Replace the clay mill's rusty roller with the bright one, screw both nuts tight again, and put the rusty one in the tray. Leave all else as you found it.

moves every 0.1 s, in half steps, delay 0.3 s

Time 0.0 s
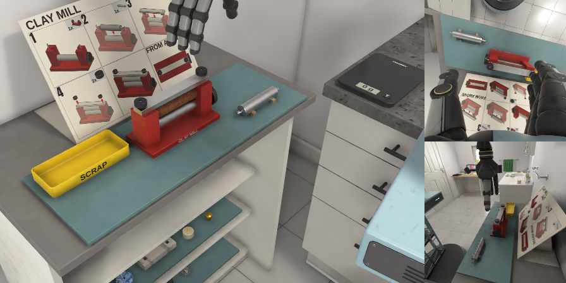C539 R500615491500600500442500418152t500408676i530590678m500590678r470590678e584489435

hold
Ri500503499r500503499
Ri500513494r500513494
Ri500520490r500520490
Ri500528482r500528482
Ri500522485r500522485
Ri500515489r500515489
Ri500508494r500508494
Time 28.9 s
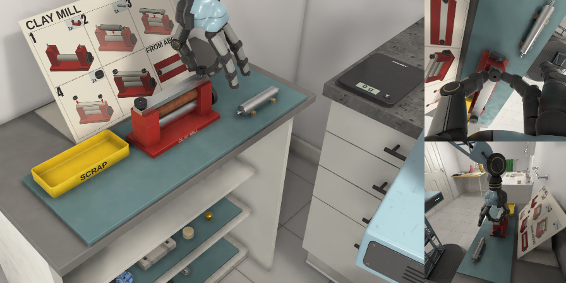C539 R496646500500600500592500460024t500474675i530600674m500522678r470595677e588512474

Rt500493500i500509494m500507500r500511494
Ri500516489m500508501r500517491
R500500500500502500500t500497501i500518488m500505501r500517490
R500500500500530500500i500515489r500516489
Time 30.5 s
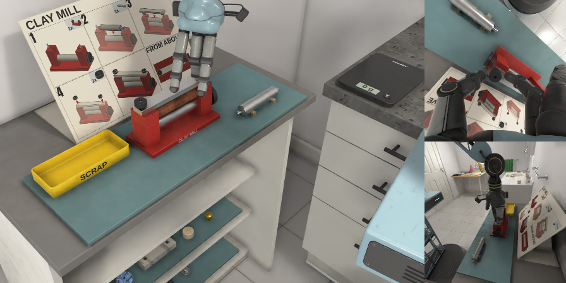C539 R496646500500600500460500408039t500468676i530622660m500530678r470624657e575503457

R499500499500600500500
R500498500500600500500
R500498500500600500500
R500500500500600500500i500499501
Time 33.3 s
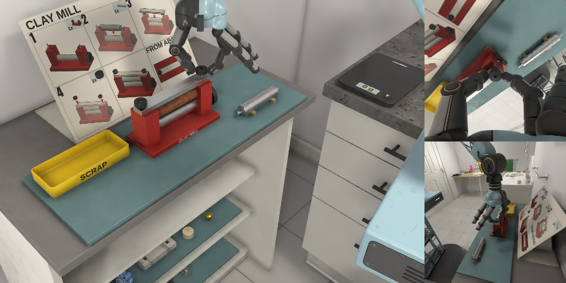C539 R496646500500600500600500499024t500476677i530624657m500523679r470624657e541504421

R500498500500410500500t500514495i500493506m500479492r500493506
R500498500499400501500i500492506m500479492r500492506
R500498500499398501500i500492506r500492506
R500498500500398500500i500492506r500492506
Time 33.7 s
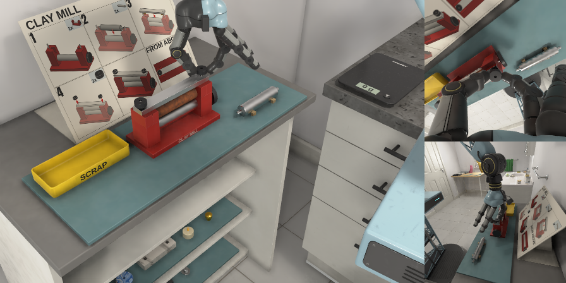C539 R496646500501600500594499534022t500477676i530619662m500522678r470619662e544503424

R500498500500400500500i500492505r500492505
R500498500500400500500i500492505r500492505
R500498500499400501500i500494504r500492505
R500498500499400501500i500493504r500492505
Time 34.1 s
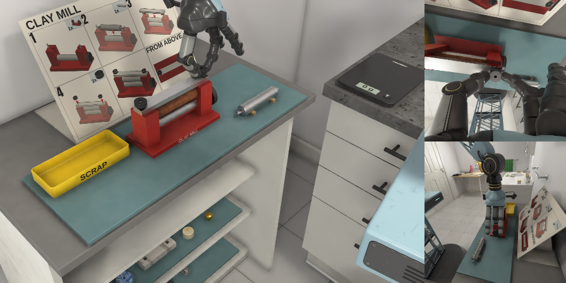C539 R496646500501600500548499588021t500477676i530610669m500522678r470610668e550501430

R499498501500400500500
R499498501500398500500i500497501
R500498500500398500500i500498501
R500498500499400501500i500497501e533500535
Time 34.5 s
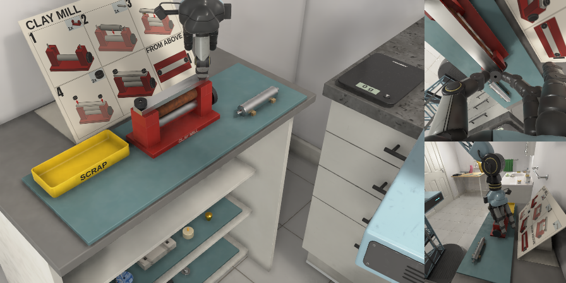C539 R496646500500600501478499598021t500477676i530601674m500522678r470601674e556500436

R499498499499400501500
R499498499500400500500
R499498499500400500500i500497501
R500498497499400499500
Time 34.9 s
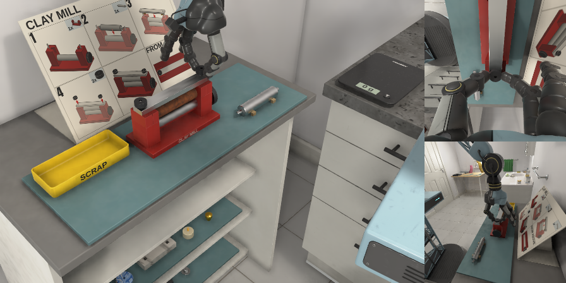C539 R496646500500600500419499558021t500477676i530598675m500521678r470600675e562500443

R501498499499398499500
R501500499500398500500
R501500499500400500500
R501500499500400500500
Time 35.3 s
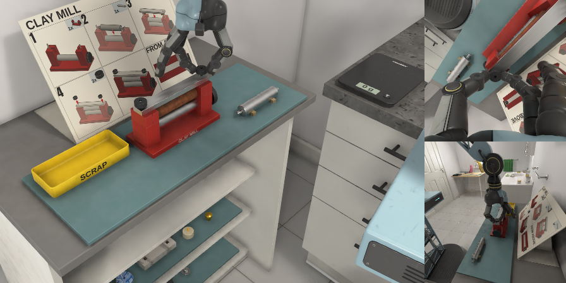C539 R496646500500600500400500490021t500477676i530595676m500521678r470600675e567501448

R501500499500400500500
R501498499500398500500
R501498499499398499500
R501498499499400499500
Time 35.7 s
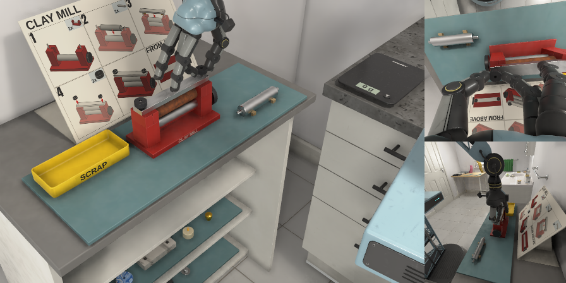C539 R496646500499600500432500427021t500477676i530595676m500521678r470600675e572502454

R501498499500400500500
R501498499500400500500
R501498499500400500500
R500498500500400500500
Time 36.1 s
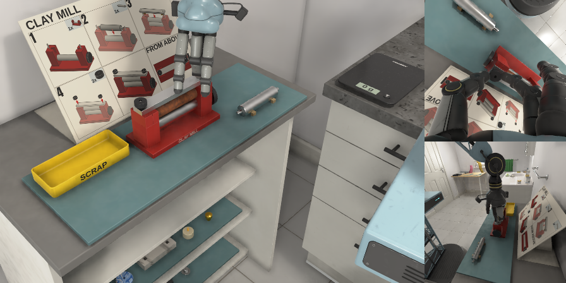C539 R496645500500600500497500400021t500477676i530595676m500521678r470600675e578504461

R500498500500398500500
R500500500500398500500e535526544
R500498500499412501500
R501496499497442500500e527522532
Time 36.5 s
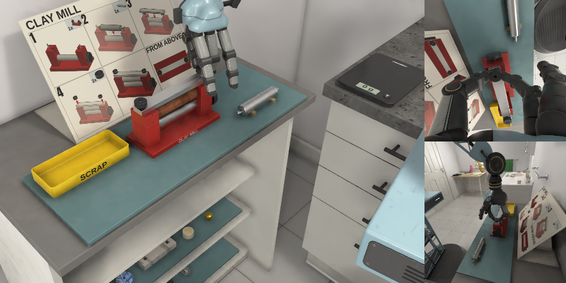C539 R496645500500600500564500423021t500477676i530595676m500521678r470600675e584508468

R500492500500472500500e521514522
R500488500500490500500e518508516
R500484500e515504510
R499482499e515504508
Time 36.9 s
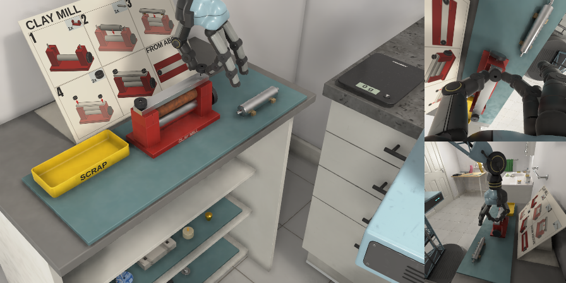C539 R496644500500600500591500459021t500477676i530595676m500521678r470600675e590512475

R499486499e514508509
R500488500e514508512
Re511508512
R500496500
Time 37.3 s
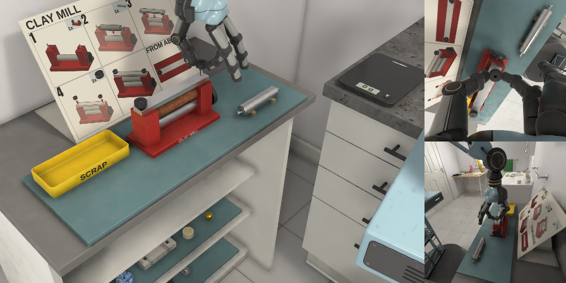C539 R496641500500600500592500461021t500477676i530595676m500521678r470600675e593513477

hold
hold
hold
R506500486500520500500
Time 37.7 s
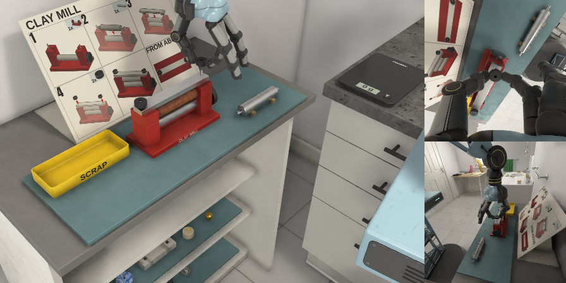C539 R496640500500600500592500460021t500477676i530595676m500521678r470600675e595514478

R514498471500542500500
R523498454500566500500
R527500444500582500500
R529506440500592500500
R526512440500594500500
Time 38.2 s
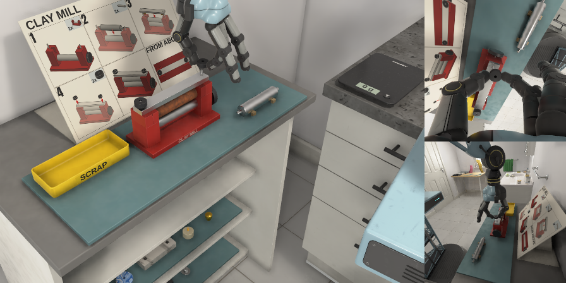C539 R498640496500600500582500443021t500477676i530595676m500521678r470600675e594509472

R523524446499592499500
R520538454499590499500
R517548462499590499500
R512556472500590500500
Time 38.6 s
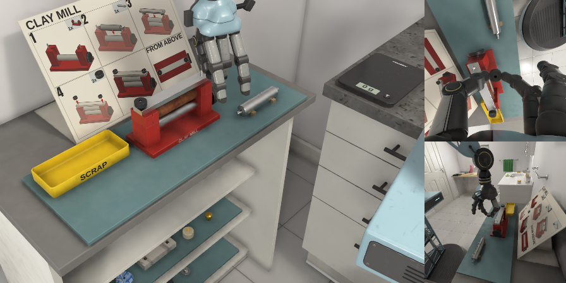C539 R503642484499600500531500405021t500477676i530595676m500521678r470600675e590499458

R508560482500590500500
R506558489500582500500
R503550494500572500500
R500550497500548500500
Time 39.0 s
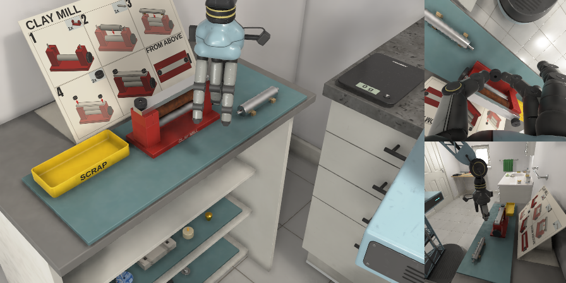C539 R507652477500600500468500405021t500477676i530595676m500521678r470600675e580499453

R500556497500524500500
R500556500
R500550500
R500536500
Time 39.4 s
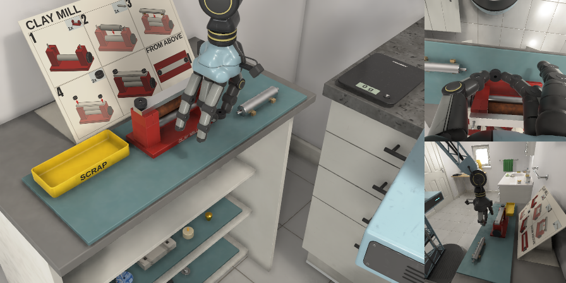C539 R507663476500600500430500428021t500477676i530595676m500521678r470600675e571502454

R500526500m500481493
R500514500t500506498m500491497
Rt500499500m500499500
Rm500501500
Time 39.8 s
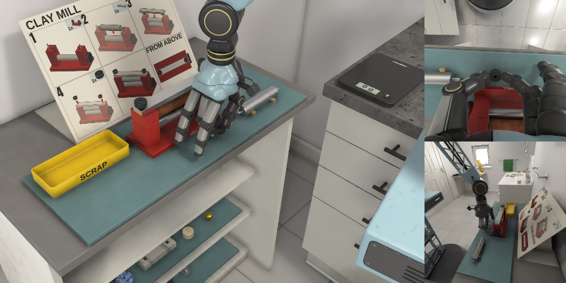C539 R507673476500600500429500429021t500477676i530595676m500521678r470600675e566507457

Rt500499500
Rt500499500m500500499
Rt500498500m500501500
Rt500494500i500504498m500505500r500503498
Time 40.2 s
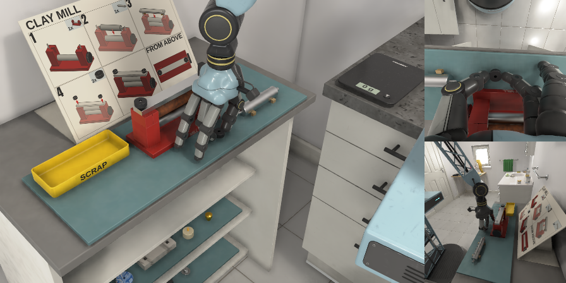C539 R507674476499600500430500429025t500475676i530595676m500523678r470600675e566507458

Rt500491500i500515492m500508500r500514491
Rt500494500i500520488m500506500r500515490
Ri500520488r500516489
Ri500516489r500513490
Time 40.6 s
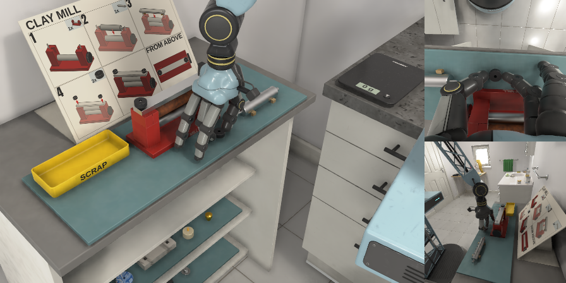C539 R507674476499600500430500429031t500472676i530597675m500526678r470601674e566507458

Ri500510492r500510492
Ri500505495
Ri500503497r500504497
Ri500503497
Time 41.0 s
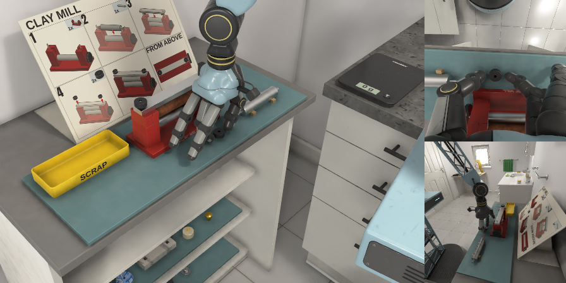C539 R507674476499600500430500429040t500467676i530621661m500530678r470619661e566507458

Ri500503497
Ri500503497
R500492500t500498500i500503497m500502500
R500478500i500503497
R501452501i500503497
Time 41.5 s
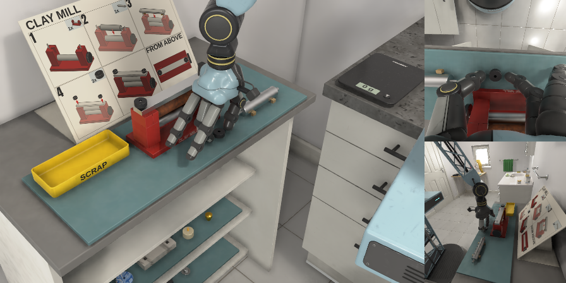C539 R507674476499600500430500429040t500467676i530619662m500530678r470625657e566507458

R501426501i500503497e549464476
R501398501
R503378503
R501392501499512499500
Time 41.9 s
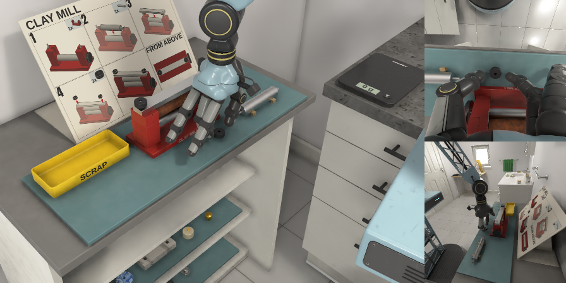C539 R507668476499600500430500429043t500466676i530617664m500532678r470625657e571502454

R497430497499530499500i500506495
R490462498499556499500
R483472497499578499500
R480474494500592500500i500505496
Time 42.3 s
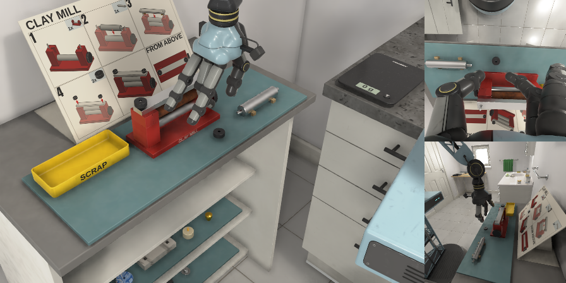C539 R508646476499600500426500433043t500466676i530616665m500532678r470625657e582493444

R475480494500594500500i500505496
R469484493500592500500i500505496
R468490492500590500500i500504496
R469494491500588500500i500503497
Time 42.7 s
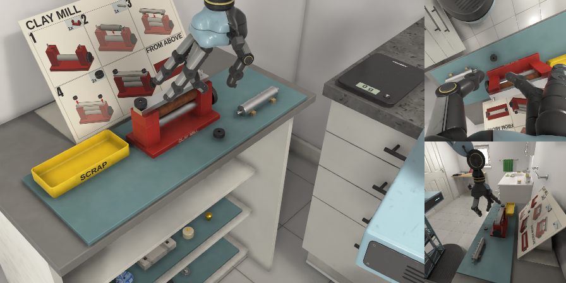C539 R504640475500600500401500483043t500466676i530619662m500532678r470625657e578491437

R468498492500588500500
R469500493500588500500
R468500492500588500500
R468500492500588500500
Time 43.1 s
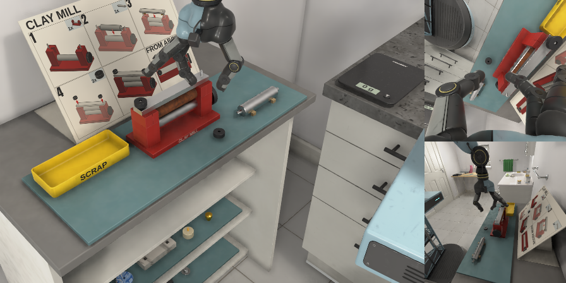C539 R498638474500600500411500545043t500466676i530624658m500532678r470625657e572492432

R466500493500590500500e471508486
R466500496501592501500
R466500496501592501500
R466502493500592500500
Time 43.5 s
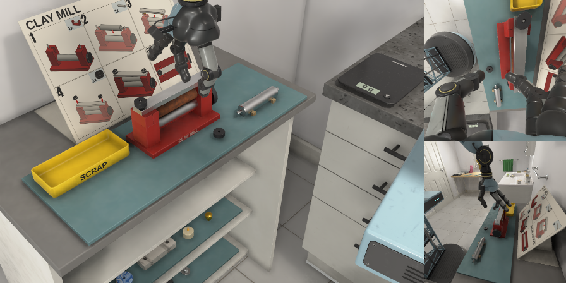C539 R491638472500600500455500590043t500466676i530624657m500532678r470625657e565493429

R465502492500592500500
R466502493500592500500
R468498492501590501500
R468500492500590500500
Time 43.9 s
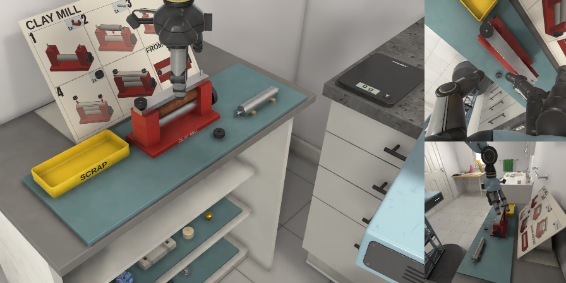C539 R484639471501600500520500598043t500466676i530625657m500532678r470625657e558495425

R468500492500592500500
R466500493501592499500
R468498492501592499500
R468498492500592500500e468512475
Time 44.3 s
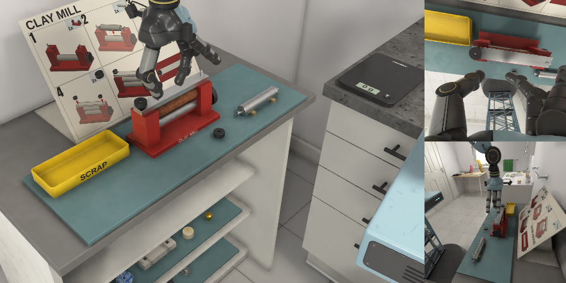C539 R477639469500600499576500565043t500466676i530625657m500532678r470625657e551497419

R466500493501592501500e471514475
R468502495501592501500
R468506492500594500500
R472508494500584500500e457522463
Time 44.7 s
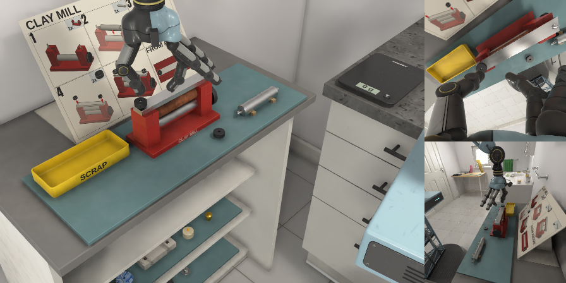C539 R470638468500600499600500505043t500466676i530625657m500532678r470625657e544500413

R483512497500560500500e456524451
R493512498500540500500e451530436
R497508500500528500500e454532434
Re473520457
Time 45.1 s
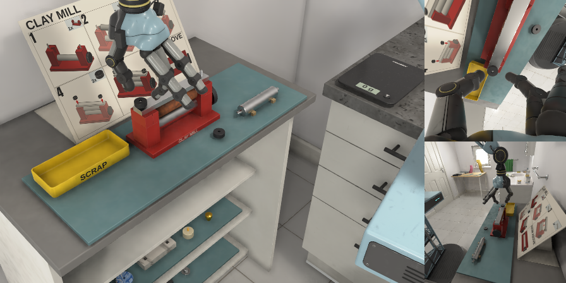C539 R464640467500600499584500446043t500466676i530625657m500532678r470625657e536504405

hold
R501500501
hold
hold
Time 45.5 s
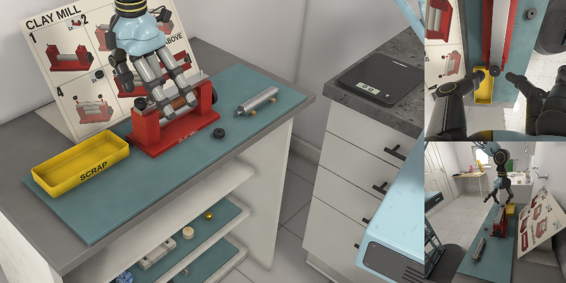C539 R464641466500600499574500433043t500466676i530625657m500532678r470625657e530509396

R500512500e488510490
R500522500t500502500m500498500e477520481
R500526500t500506500m500495500e475522479
R500518500e482516484
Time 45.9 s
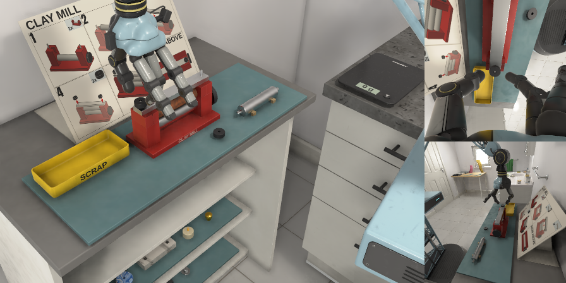C539 R464641467500600499574500433043t500466676i530625657m500532678r470625657e529509396

Rt500506500m500495500e490508493
Rt500506500m500495500
R500500500t500506500m500495500
Rt500506500m500495500
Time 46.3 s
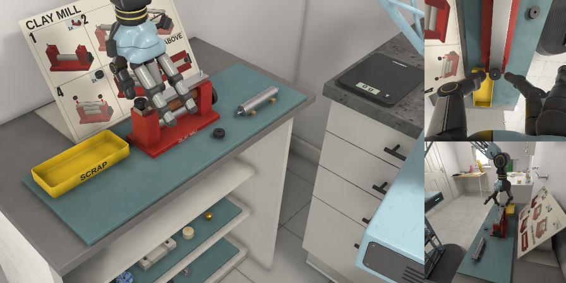C539 R464646467500600499574499433035t500470676i530625657m500528678r470625657e525513393

R500500500500492500500t500501500m500495500
R500500500500476500500m500499500
R501500499500444500500t500507498i500498502m500491497r500499501
R500500500500416500500t500514495i500493506m500482493r500495504
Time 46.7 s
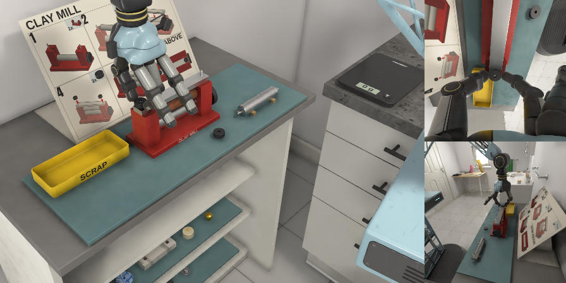C539 R464646467500600499574500433025t500475677i530625657m500523678r470625657e525513393

R501500501500402500500t500519493m500476490r500491508
R501500501500398500500i500492506
R501498501500396500500i500492506m500476490r500492506
R501498501500396500500i500492506r500492506
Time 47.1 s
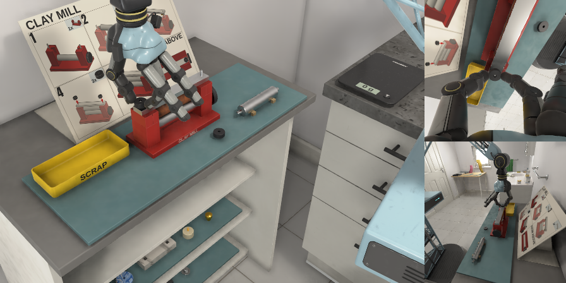C539 R463646467500600500596499472022t500476676i530621660m500521678r470622660e529510399

R501498501499398501500i500492505r500492506
R501498501499398501500i500492505r500492505
R501500501500398500500i500492505r500495503
R500500500500398500500i500492505r500498501
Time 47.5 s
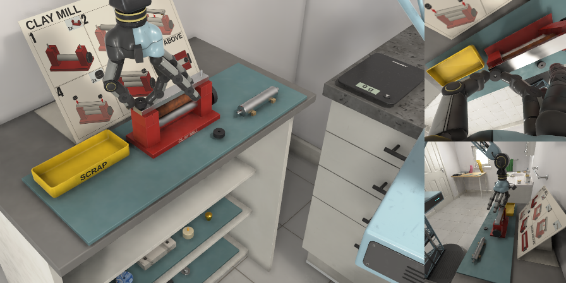C539 R463646467501600500590499544021t500477676i530612667m500521678r470612667e533507407

R500500500499398501500i500492505r500496502
R500500500499398501500
R500500500500398500500
R500500500500398500500i500499500r500496502
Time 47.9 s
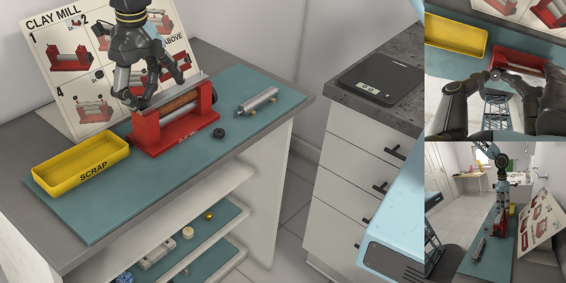C539 R463646466501600500538499593021t500477676i530602673m500521678r470606671e538505414

R500498500499398501500
R500498500499398501500r500496502
R500500500500398500500i500498501r500497501
R500500500500398500500
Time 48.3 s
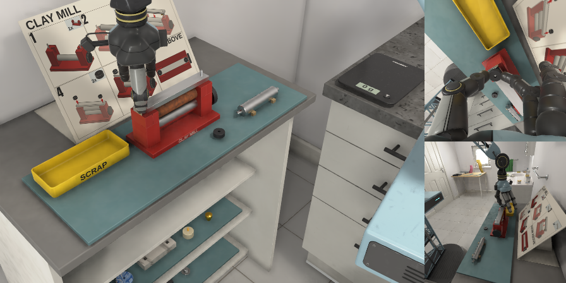C539 R464646466500600501466499594021t500477676i530598675m500521678r470601674e542504422

R500500500499398499500i500497501r500497501
R500500500499396499500
R500500500500396500500
R500500500500398500500
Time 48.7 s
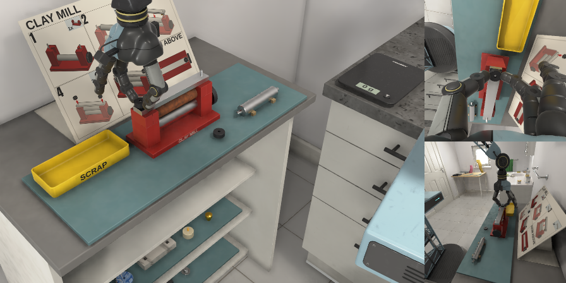C539 R464646467500600501412499547021t500477676i530596676m500521678r470597675e545504429

R500500500500398500500
R500500500499398499500
R500500500499398499500
R500500500500398500500
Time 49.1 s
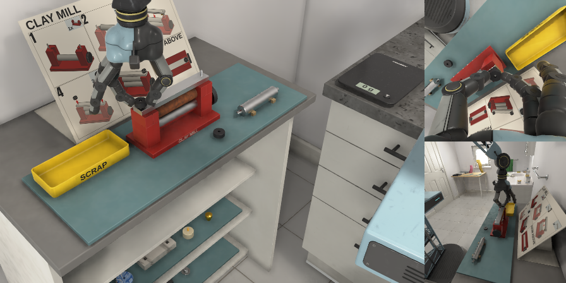C539 R464646467500600501403500476021t500477676i530595676m500521678r470596676e549505437

R501500499500398500500
R501500499500398500500
R500500500499398499500
R503500500500398500500
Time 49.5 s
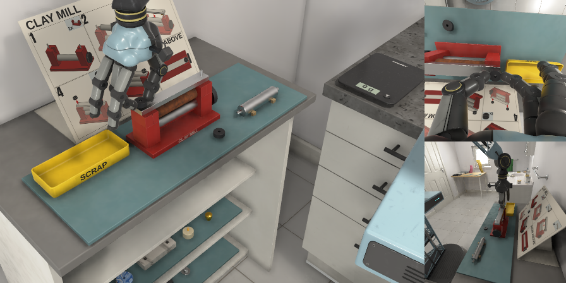C539 R463646467500600500444500417021t500477676i530595676m500521678r470596676e553506445

R503500500500398500500
R503500500500396500500
R501502501499396499500
R501500501500398500500
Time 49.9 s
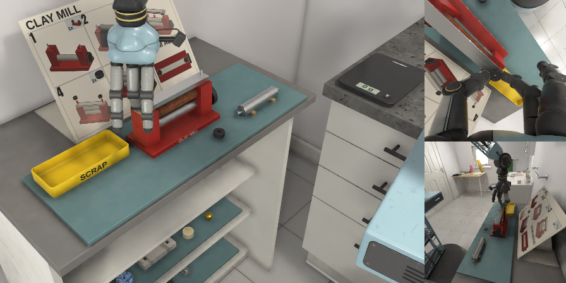C539 R463646467500600500514500401021t500477676i530595676m500521678r470596676e557509453

R501502501500400500500
R501500501500400500500
R500502500500408500500t500512496m500483494r500499500
R501502501499436501500t500503499m500495499e517526542
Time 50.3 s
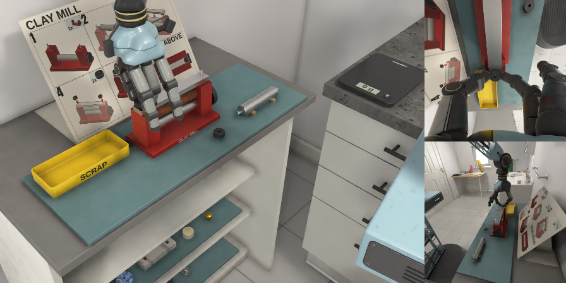C539 R463646467500600500577500436021t500477676i530595676m500521678r470596676e560513462

R501502501500466500500t500499500m500501500r500501500e513522534
R500502503500488500500r500501500
Rt500499500
Rm500501500
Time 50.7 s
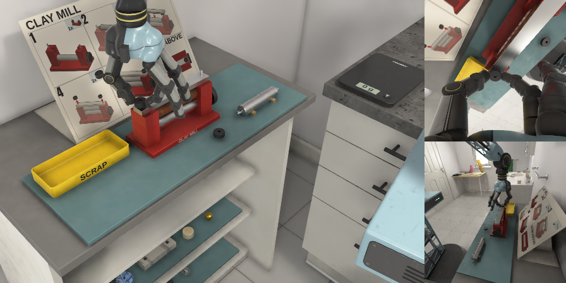C539 R463646467500600500599500486022t500476676i530595676m500522678r470595676e563518470

Rt500497500m500503500
Rt500493500i500511494m500507500r500510494
Rt500492500i500519489r500517490
Rt500495500i500520488m500504500r500517490
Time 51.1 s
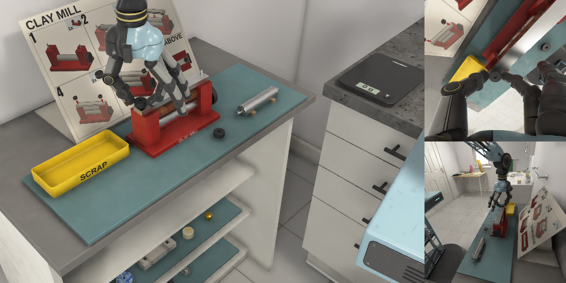C539 R463646467500600500599500489026t500474676i530595676m500524678r470596676e563519471

R501500499500502500500t500498500i500518488m500501500r500515490
R501500499500532500500i500513491r500512491
R500498500500570500500i500509493r500510492
R499498499500594500500
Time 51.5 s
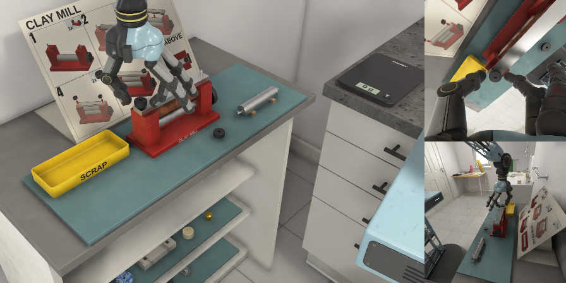C539 R463646467500600500599500488039t500468676i530615664m500530678r470614665e563519471

R499498499500600500500r500504497
R501500501500600500500i500501499
R500498500500600500500
R501500499500598500500
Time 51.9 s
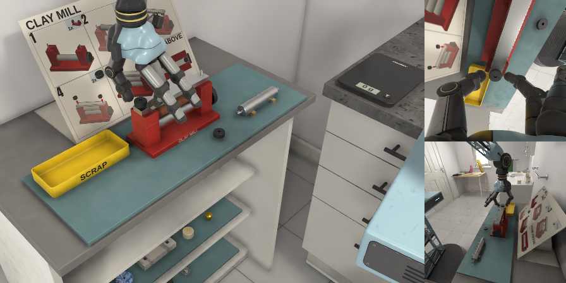C539 R463646467500600500577500436039t500468676i530624658m500530678r470624657e560514463

R500500500500598500500
R500500500500598500500
R500498500500600500500
R500498500500600500500
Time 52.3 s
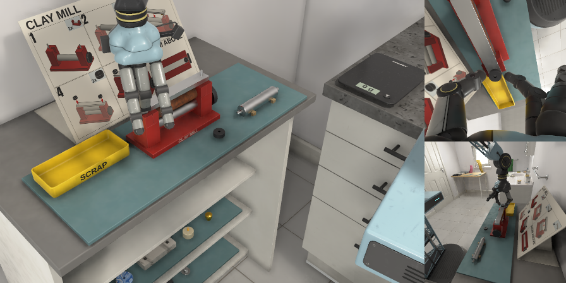C539 R464646467500600500516500401039t500468676i530624657m500530678r470625657e557510455

R500498500500600500500
R500500500500598500500
R501500499500598500500
R501500499500598500500
